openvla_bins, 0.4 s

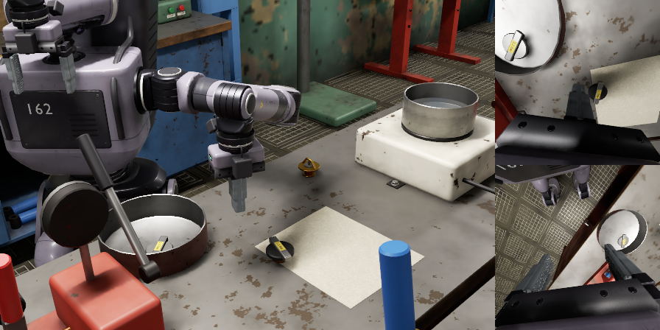R -396 -154 1144, 4 88 47, 100 0 -8, 94. L -18 74 1121, 3 89 46, 95 -17 26, 0. Camera 713, -4 -88 -47

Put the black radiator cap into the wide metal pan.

128 128 128 128 128 128 255 166 149 128 127 121 124 109
